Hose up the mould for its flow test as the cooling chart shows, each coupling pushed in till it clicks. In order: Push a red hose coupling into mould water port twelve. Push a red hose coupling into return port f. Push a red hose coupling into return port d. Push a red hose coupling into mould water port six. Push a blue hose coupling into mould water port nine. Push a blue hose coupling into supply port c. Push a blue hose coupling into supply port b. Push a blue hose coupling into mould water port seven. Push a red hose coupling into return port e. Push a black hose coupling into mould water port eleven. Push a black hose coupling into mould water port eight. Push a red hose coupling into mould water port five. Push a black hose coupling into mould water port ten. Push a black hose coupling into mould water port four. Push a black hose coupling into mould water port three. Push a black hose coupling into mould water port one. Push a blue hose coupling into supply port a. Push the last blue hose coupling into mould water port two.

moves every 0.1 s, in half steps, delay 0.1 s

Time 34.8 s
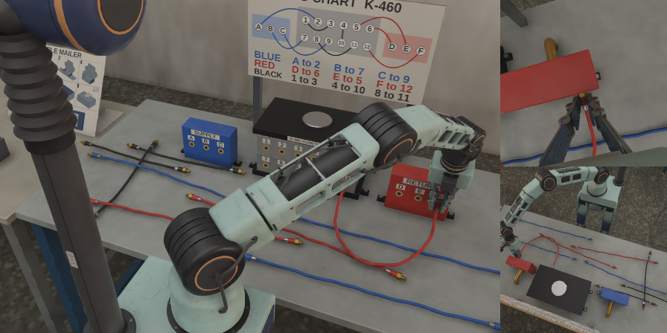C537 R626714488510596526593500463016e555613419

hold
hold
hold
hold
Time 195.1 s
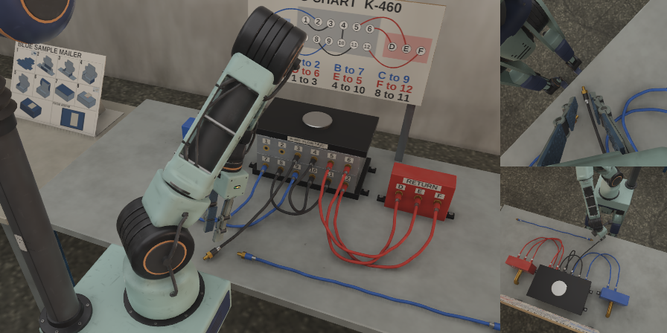C537 R476711458478596483438500579031e506572420

hold
hold
R500500500
R501510502503500496500
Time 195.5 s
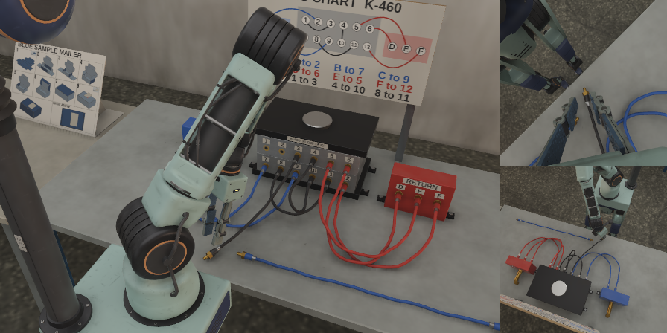C537 R476711457478596483438500579031e506572420

R502528504507500492500
R501544506512500485500
R501558506515500481500
R501556506512498485500
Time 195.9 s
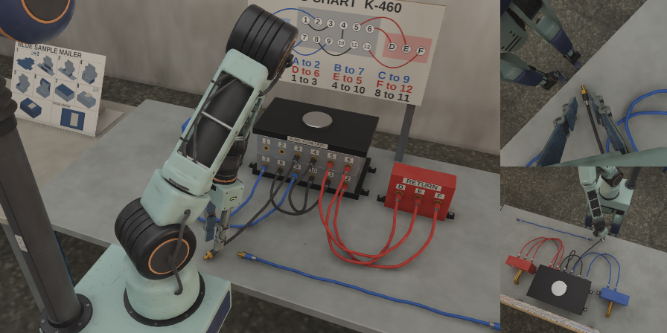C537 R476720458488599490438500579031e501573427

R500546504507498492500
R501528502
hold
hold
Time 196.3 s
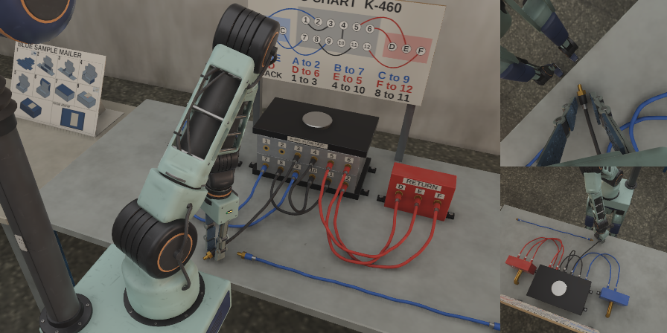C537 R476727459491599493438500578031e497575435

hold
hold
R500500500500500500469
hold
hold
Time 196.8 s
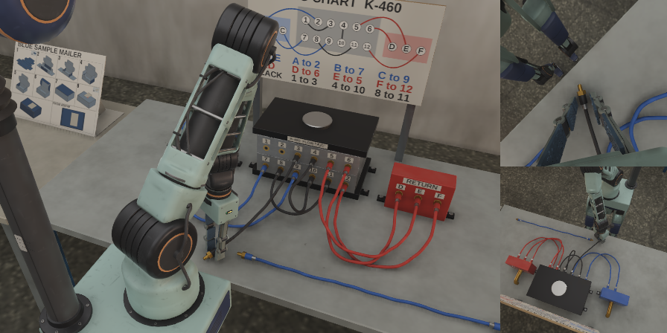C537 R476727459491599493438500578023e497575434

hold
hold
hold
hold
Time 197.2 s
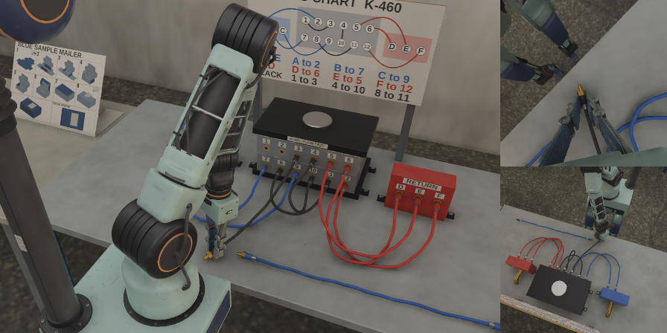C537 R476727459491599493438500578015e497575434

hold
R500474500
R503442501
R502410504
R502392508500504500500
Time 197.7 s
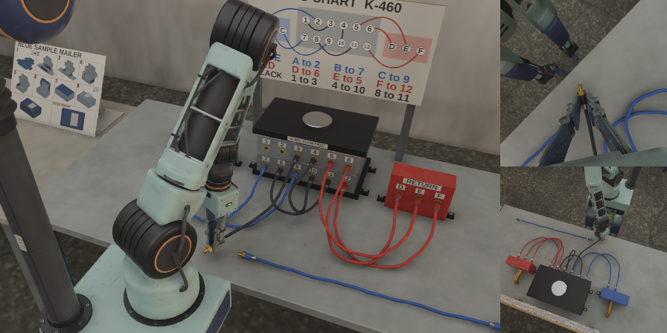C537 R476715459492599493438500578015e496568424

R508398520499518503500
R515420533497534504500
R518456545498546505500
R518480549498554505500
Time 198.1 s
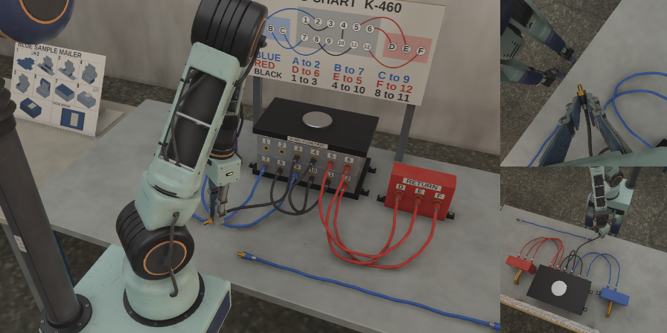C537 R479698465489599495457500590015e492562411

R520494548497558504500
R522496547499558503500
R522496547501556502500
R523494549504556503500
